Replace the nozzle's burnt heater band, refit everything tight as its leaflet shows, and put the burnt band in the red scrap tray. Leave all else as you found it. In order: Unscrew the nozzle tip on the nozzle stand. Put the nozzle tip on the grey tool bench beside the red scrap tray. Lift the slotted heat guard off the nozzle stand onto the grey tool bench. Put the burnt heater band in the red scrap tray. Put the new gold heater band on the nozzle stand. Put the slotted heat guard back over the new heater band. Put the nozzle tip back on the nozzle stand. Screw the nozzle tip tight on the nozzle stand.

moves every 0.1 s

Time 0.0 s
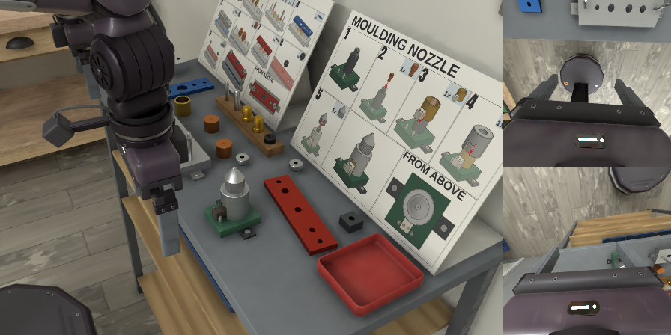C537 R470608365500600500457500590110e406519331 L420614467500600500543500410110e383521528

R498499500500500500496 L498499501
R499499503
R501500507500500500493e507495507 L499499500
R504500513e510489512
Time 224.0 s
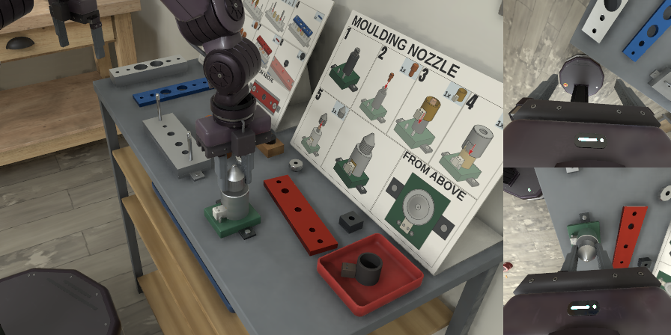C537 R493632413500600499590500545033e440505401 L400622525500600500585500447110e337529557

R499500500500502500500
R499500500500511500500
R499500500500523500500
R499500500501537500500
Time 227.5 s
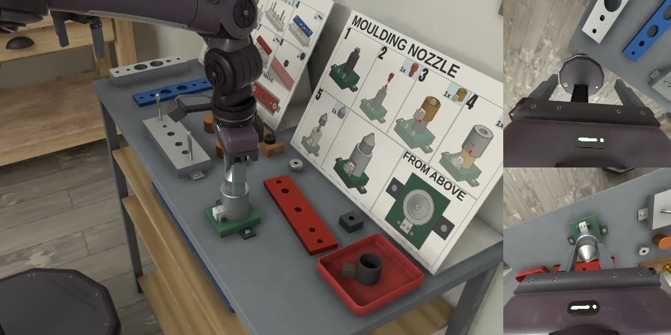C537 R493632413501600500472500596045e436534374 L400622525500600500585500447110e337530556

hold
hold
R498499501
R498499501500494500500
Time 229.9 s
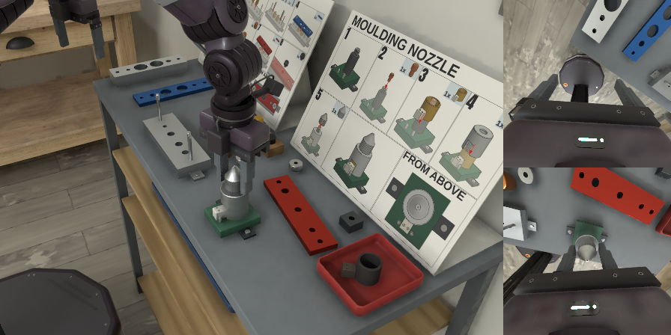C537 R493632413500600499581500442044e439512391 L400622525500600500585500447110e337529557

R499499500500447500500
R499499499500448500500e503493512
R498499499501448500500
R498499499500454500500
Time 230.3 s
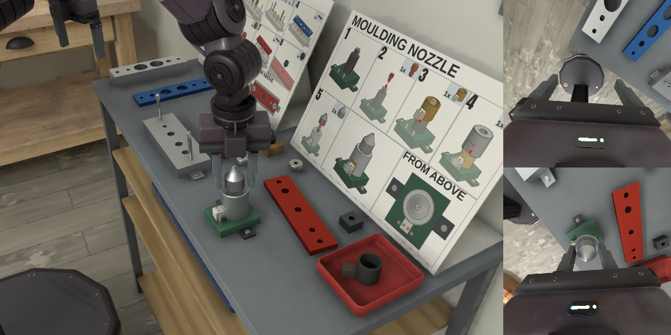C537 R493632413500600500600500509044e440508397 L400622525500600500585500447110e337529556

R499499500500464500500
R499499500500478500500
R499499499500491500500
hold
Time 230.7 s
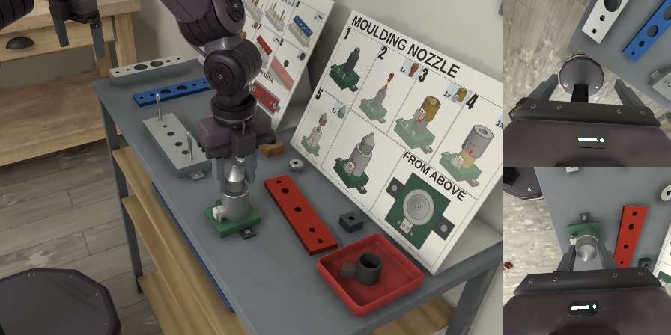C537 R493632413500600499589500545044e441506401 L400622525500600500585500447110e337529556

hold
R498498500500500500494
hold
R499499500
hold
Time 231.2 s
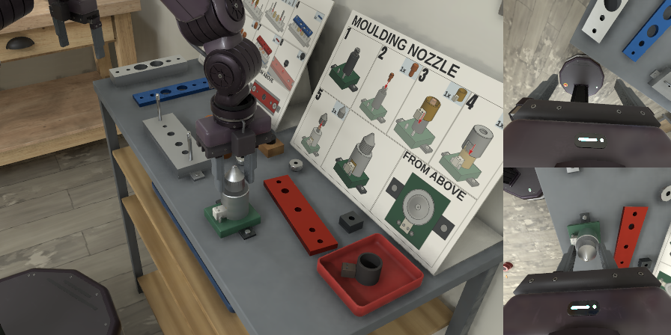C537 R493632413500600499589500545044e441506401 L400622525500600500585500447110e337529556

hold
R498499500500500499494
hold
R499499500500500500494
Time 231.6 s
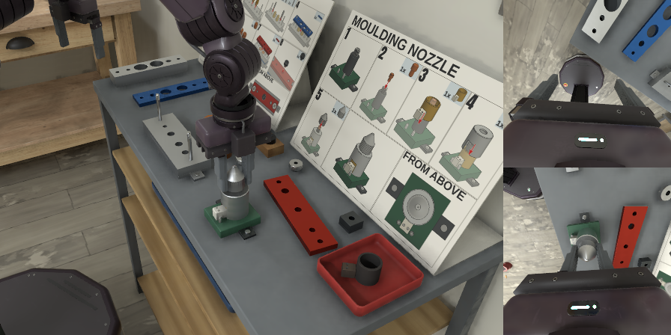C537 R493632413501600499589500545034e440506401 L400622525500600500585500447110e337529556

hold
hold
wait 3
R499500500500502500500
R499500500500512500500
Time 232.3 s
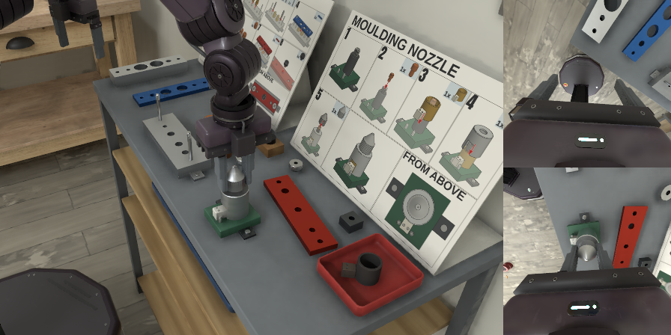C537 R493632413500600499590500543034e441506401 L400622525500600500585500447110e337529556

R499500500501523500500
R499500500501537500500
R499500500500548500500
R499500500500551499500
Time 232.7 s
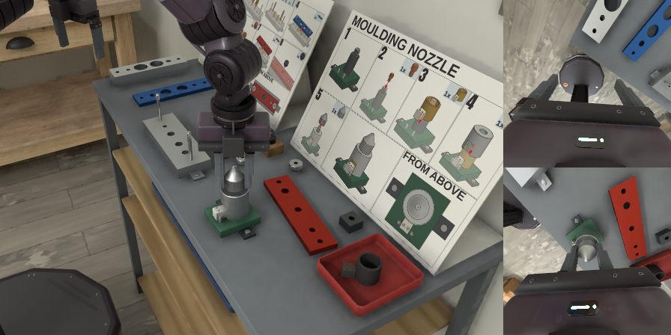C537 R493632413500600499600500491034e440509396 L400622525500600500585500447110e337529556

R499500500500552499500
R499500500500553499500
R499500500500553499500
R499500500500552499500
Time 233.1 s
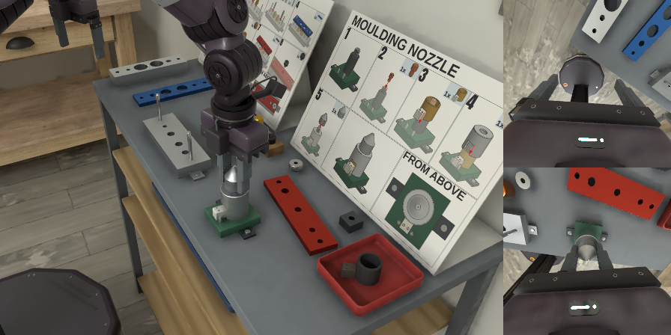C537 R493632413499600499562500421034e439513390 L400622525500600500585500447110e337529556

R499500500500552499500
R499500500500553499500
R499500500500553499500
R500500500500552499500e500515487
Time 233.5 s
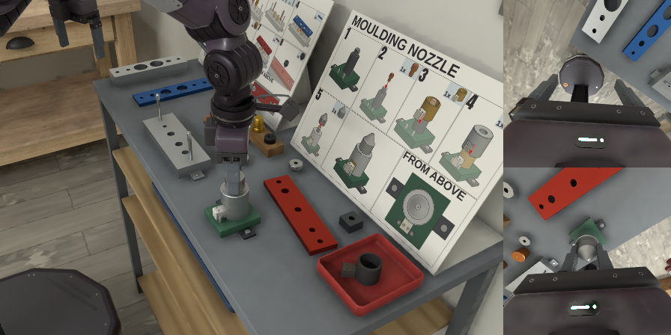C537 R493632413499600500485500401034e438518385 L400622525500600500585500447110e337529556

R500500499500552499500
R499500499500553499500
R499500499500553499500
R499500499500552500500
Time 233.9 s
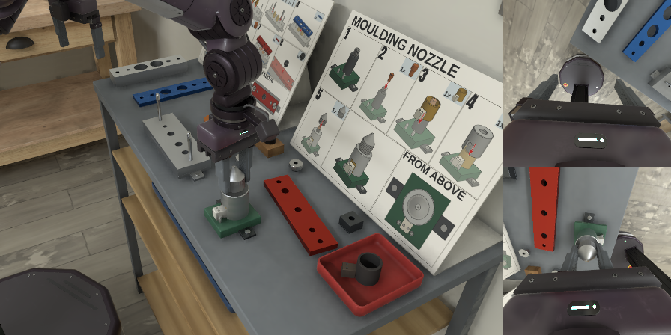C537 R493632413500600500418500443034e437524380 L400622525500600500585500447110e337529557

R499500499500552500500
R499500499500553499500
R499500499500553500500
R499500499500553500500
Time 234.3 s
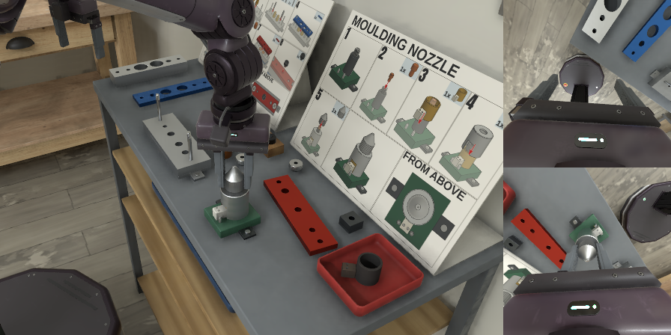C537 R493632413500600500400500510034e437528377 L400622525500600500585500447110e337529557

R499499499500553500500
R499499499500553500500e501514494
R499499499500550500500
R499499499500541500500
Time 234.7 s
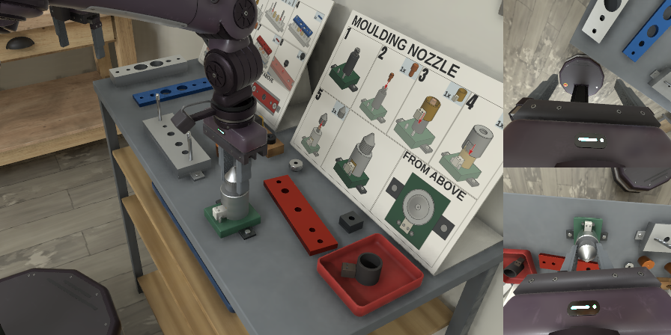C537 R493632413500600500446500584034e436533374 L400622525500600500585500447110e337529557

R499499499500530500500
R498499499500516500500
hold
hold
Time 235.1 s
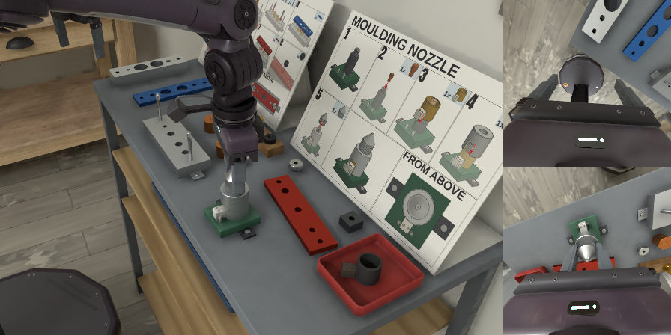C537 R493633413500600500472500596034e436535374 L400622525500600500585500447110e337529557

hold
hold
R498499499500500500515
R498499499500500500510
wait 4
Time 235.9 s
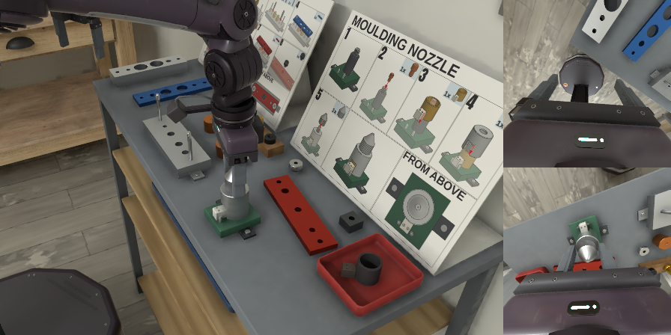C537 R493633413500600500472500596044e436535374 L400622525500600500585500447110e337529557

hold
hold
R499499501500493500500
R499499500500483500500
R499499500500470500500
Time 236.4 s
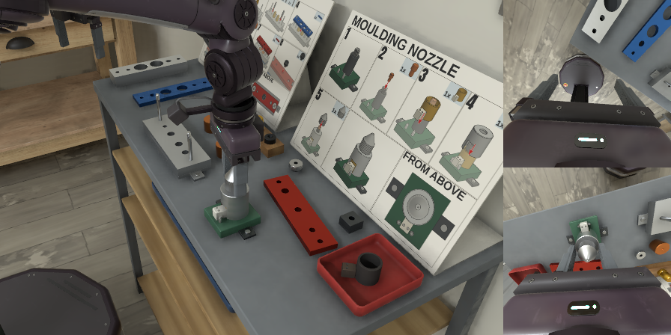C537 R493633413500600500460500592044e436534374 L400622525500600500585500447110e337529557

R499499500500457499500
R498499500500450499500
R498499500500448500500e503493505
R499499500500447500500
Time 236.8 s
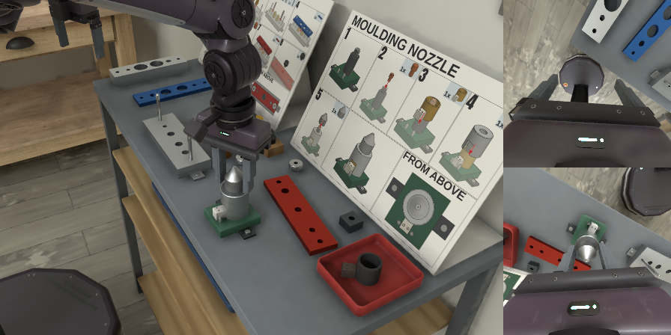C537 R493632413500600500409500542044e436530376 L400622525500600500585500447110e337529557

R499499499500447500500
R499499499500448500500
R499499500500448500500
R498499500500448500500
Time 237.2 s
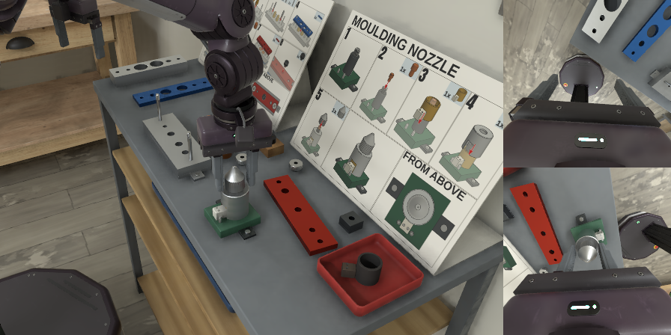C537 R493633413500600500404500472044e437525379 L400622525500600500585500447110e337529557

R498499500500448499500
R499499499500447499500e502492507
R499499499500447500500
R499499500500448500500
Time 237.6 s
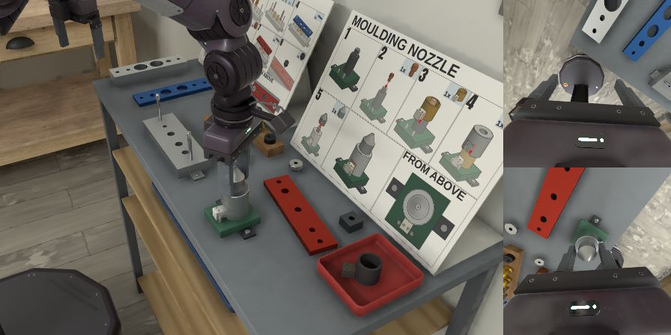C537 R493633413500600500464500407044e438520383 L400622525500600500585500447110e337529557

R498499500500448500500
R498499500500447500500
R499499499500447500500
R499499499500448500500
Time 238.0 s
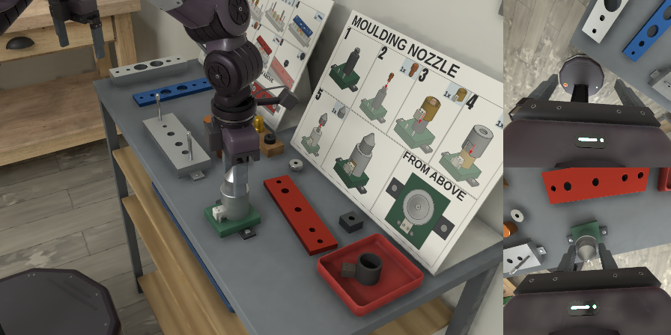C537 R493633413499600499543500410044e439515388 L400622525500600500585500447110e337529557

R499499500500448500500
R499499500500448500500
R498499500500448500500e503492512
R498499499500447500500
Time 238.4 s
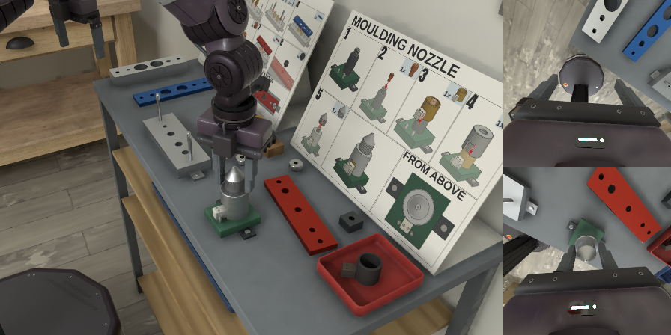C537 R493633413500600499595500469044e440510394 L400622525500600500585500447110e337529557

R499499499501447500500
R499499500501454500500
R498499499500465500500
R498499500500478500500
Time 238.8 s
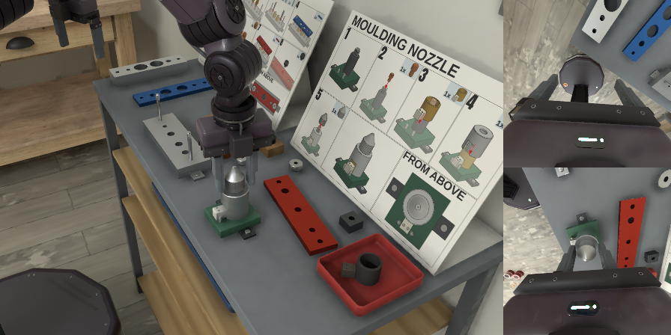C537 R493633413500600499593500537044e441506400 L400622525500600500585500447110e337529556

R499499500500491500500
hold
hold
R498499500500500500494
hold
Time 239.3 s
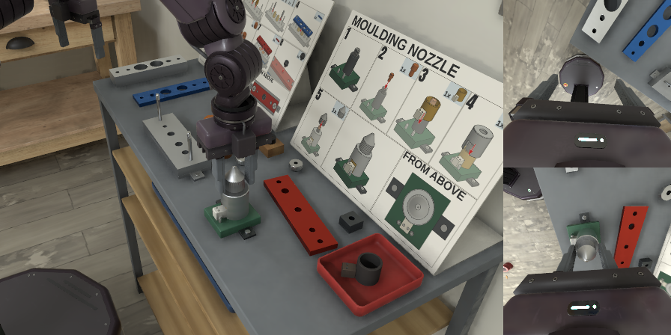C537 R493633413500600499590500544044e441506401 L400622525500600500585500447110e337529557

hold
hold
hold
R499499499500500499494
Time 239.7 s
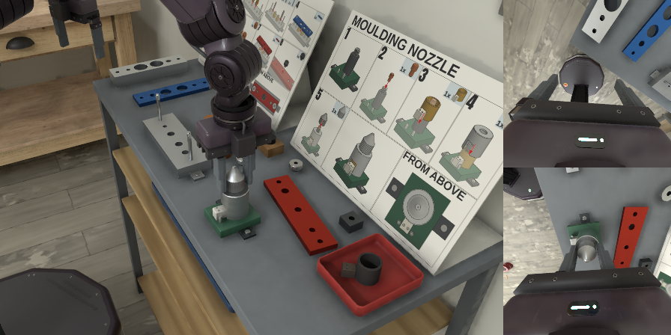C537 R493633413500600499590500544038e441506401 L400622525500600500585500447110e337529557

hold
R499499499500500500494
hold
hold
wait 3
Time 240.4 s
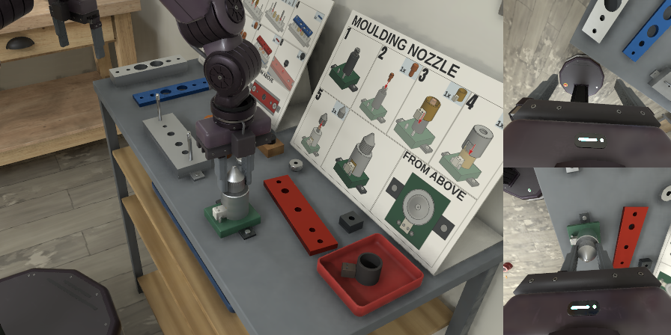C537 R493633413500600499590500545033e441506401 L400622525500600500585500447110e337529556

R499500499500502500500
R499500499500511500500
R499500499500523500500
R499500499500537500500
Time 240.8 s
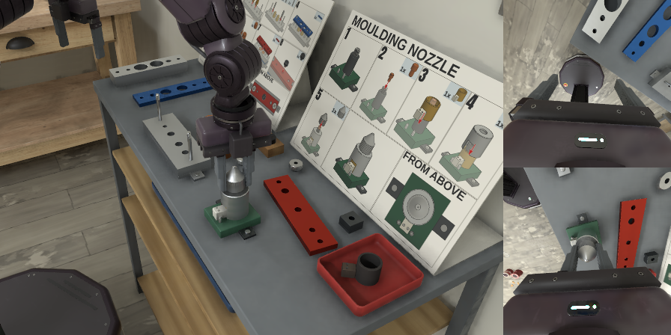C537 R493633413500600499596500528033e441507399 L400622525500600500585500447110e337529556

R499500499500548499500
R499500499500552499500
R499500499500553499500
R499500499500553499500
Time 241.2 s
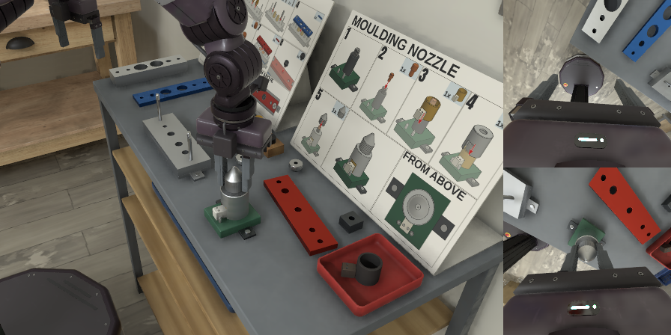C537 R493633413500600499593500462033e439511393 L400622525500600500585500447110e337529556

R499499499500553499500
R499499499500552499500e499515485
R499499499500552499500
R499499499500553499500
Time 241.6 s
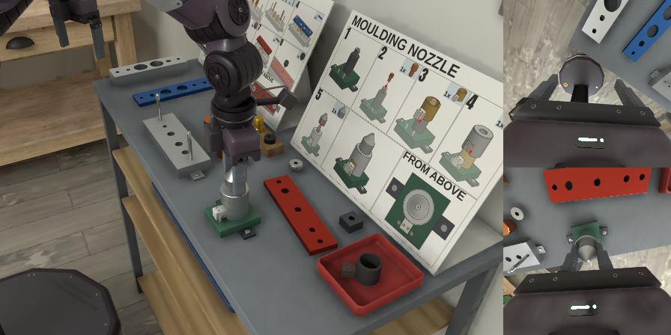C537 R493633413499600500526500404033e438517386 L400622525500600500585500447110e337529556

R499499499500553499500
R499499499500552499500
R499499499500552499500
R499499499500553499500
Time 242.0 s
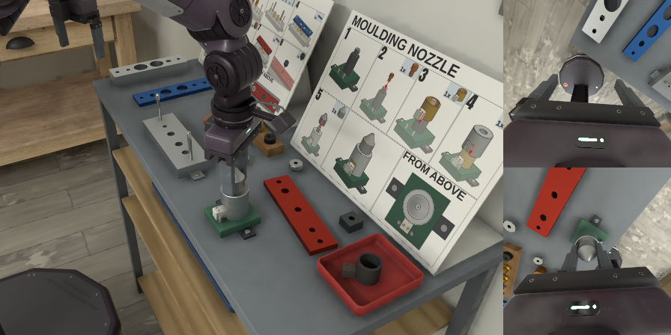C537 R493633413500600500448500415033e437521382 L400622525500600500585500447110e337529557

R499499499500553499500
R499499499500552499500
R499499499500552499500
R499499499500553499500
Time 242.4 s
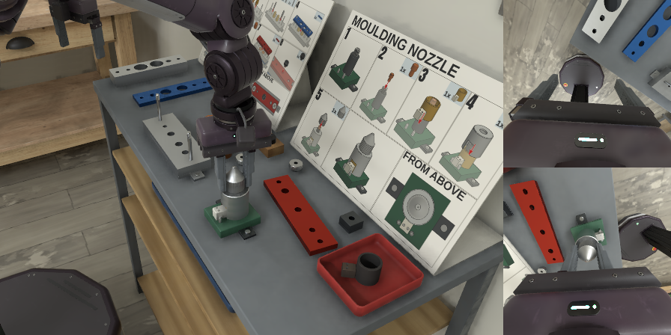C537 R493633413500600500402500479033e437526378 L400622525500600500585500447110e337529557

R499499499500553499500
R499499499500553499500e501514493
R499499499500552499500
R499499499500552499500
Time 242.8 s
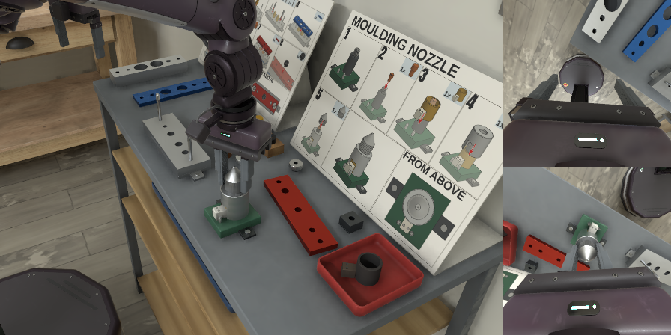C537 R493633413500600500418500557033e436531375 L400622525500600500585500447110e337529557

R499499499500551499500
R499499499500542499500
R499499499500529499500
R499499499500516500500
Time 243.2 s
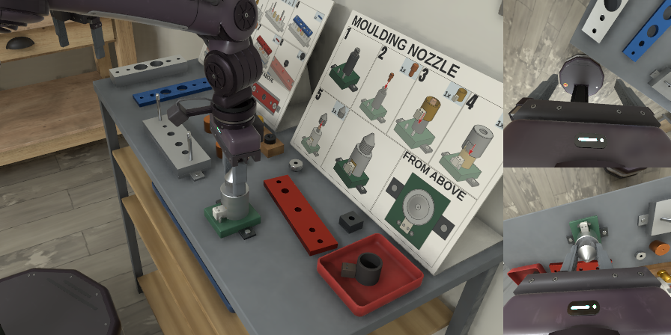C537 R493633413500600500468500595033e436534374 L400622525500600500585500447110e337529557

hold
hold
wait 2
R499499499500499500514
R499499499500499500511
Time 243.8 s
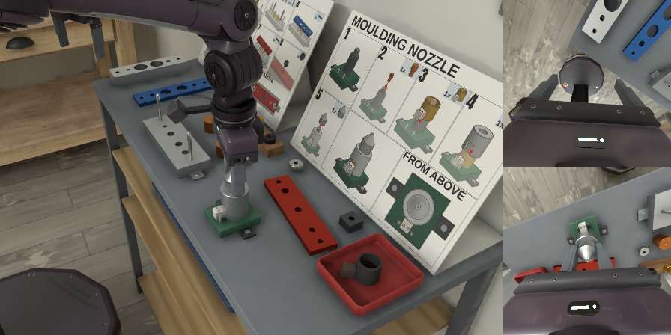C537 R493633413500600500472500596033e436535374 L400622525500600500585500447110e337529557

hold
hold
hold
hold
hold
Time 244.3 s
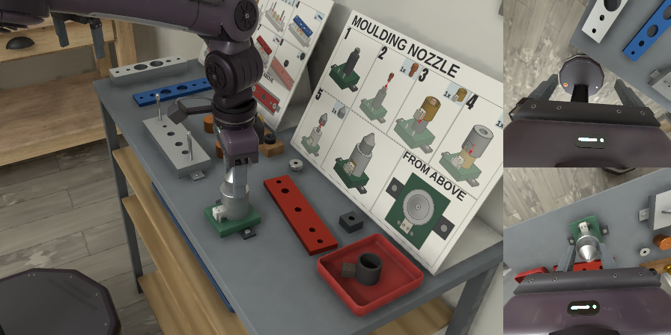C537 R493633413500600500472500596044e436535374 L400622525500600500585500447110e337529557

R498498501
R499498500500494499500
R499498499500483499500
R498499500500470500500
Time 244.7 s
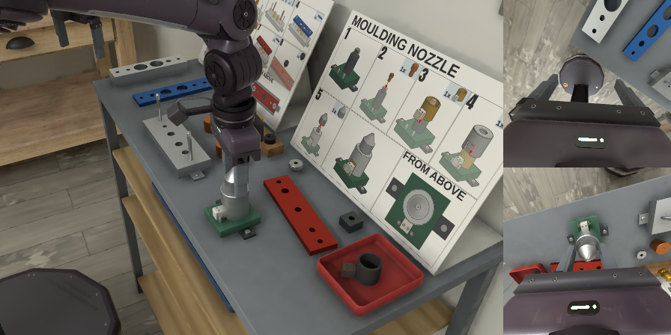C537 R493633413501600500465500593044e436534374 L400622525500600500585500447110e337529557

R498499500500457500500e503496504
R499499500500450500500
R499499500500448500500
R498499500500447500500
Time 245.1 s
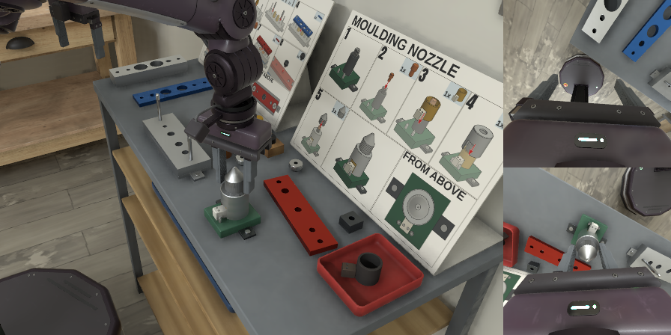C537 R493633413500600500409500542044e436530376 L400622525500600500585500447110e337529557

R498499500499447500500
R499499500500448500500
R499499499500448500500e502493506
R499499499500448499500
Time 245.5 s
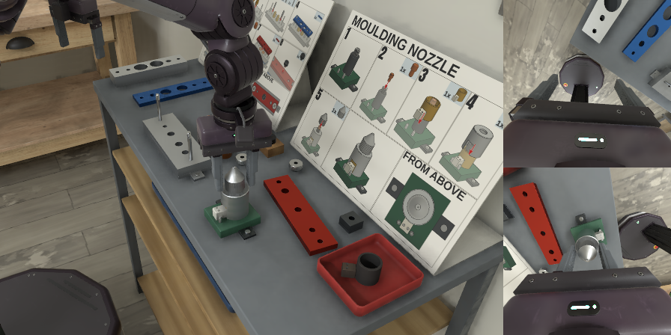C537 R493633413500600500407500463044e437526379 L400622525500600500585500447110e337529557

R499499500500447500500
R498499499500447500500
R499499499500448500500
R499499500500448500500
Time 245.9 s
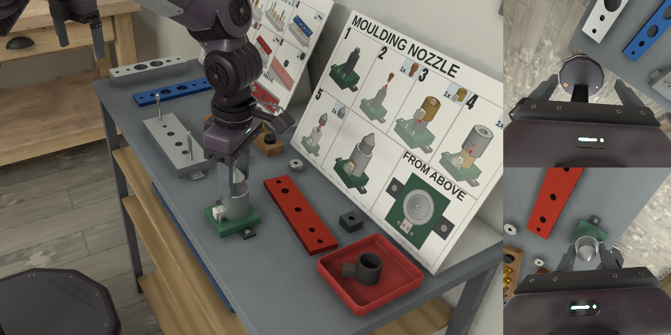C537 R493633413500600500454500411044e438520383 L400622525500600500585500447110e337529556

R498499500500447500500
R498499500500447500500
R499499500500448500500
R499499499500448500500e504492510
